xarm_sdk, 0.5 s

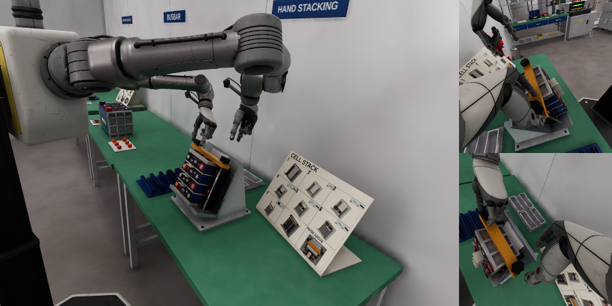R 556 -332 357, -39 12 -91, 91 21 -36, 42, tips 12 11 134, 16 91 135, 7 47 80, -11 43 71. L 569 -122 284, -40 13 -91, 22 98 4, 30, tips 13 -18 134, 17 -83 136, 7 -46 80, -11 -44 71. Base. Camera -231 -896 682, 74 55 -38, 62 -78 7
right.set_servo_cartesian([556.0, -331.7, 356.6, -158.5, -10.9, 99.0])
right.set_gripper_position(345)
right.move_thumb(12.0, 10.6, 134.0)
right.move_index(16.3, 91.0, 135.4)
right.move_middle(7.1, 46.7, 79.8)
right.move_ring(-10.7, 43.3, 71.5)
left.set_servo_cartesian([569.4, -122.1, 283.8, 177.5, -24.9, 168.5])
left.set_gripper_position(246)
left.move_thumb(13.3, -18.3, 134.3)
left.move_index(16.5, -82.6, 135.5)
left.move_middle(7.1, -46.5, 79.8)
left.move_ring(-10.7, -43.5, 70.6)
base.move(0.0, 0.0, 0.0)

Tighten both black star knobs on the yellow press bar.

right.set_servo_cartesian([556.2, -331.7, 356.3, -158.5, -10.9, 99.0])
right.set_gripper_position(346)
right.move_thumb(12.5, 10.6, 134.1)
right.move_index(16.3, 90.4, 135.4)
right.move_middle(7.1, 46.7, 79.9)
right.move_ring(-10.7, 43.3, 71.6)
left.set_servo_cartesian([580.4, -122.6, 279.8, 178.9, -24.2, 166.3])
left.set_gripper_position(247)
left.move_thumb(13.1, -17.7, 134.0)
left.move_index(16.6, -82.8, 135.0)
left.move_middle(7.1, -46.5, 79.5)
left.move_ring(-10.6, -43.4, 71.1)
base.move(0.2, 0.0, 0.0)
